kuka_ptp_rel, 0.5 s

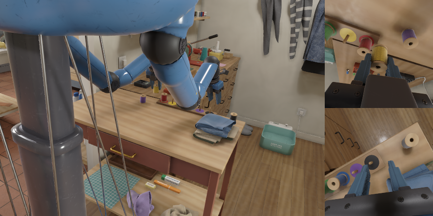R joints -3 42 68 -8 -89 -159, 738 -212 931, 35 -12 -93, -33 -94 0, 41. L joints -10 39 74 -7 -92 -161, 718 134 933, 37 7 -93, -19 98 0, 34. Torso joints 649. Base. Camera -482 -503 1419, 82 40 -42, 47 -88 7

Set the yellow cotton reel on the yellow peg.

R: PTP_REL {A1 5.74, A2 0.61, A3 -3.15, A4 0.44, A5 2.94, A6 -1.22}
L: PTP_REL {A1 -5.28, A2 1.92, A3 -3.18, A4 -0.34, A5 1.06, A6 0.34}
L: GRIP(28.4)
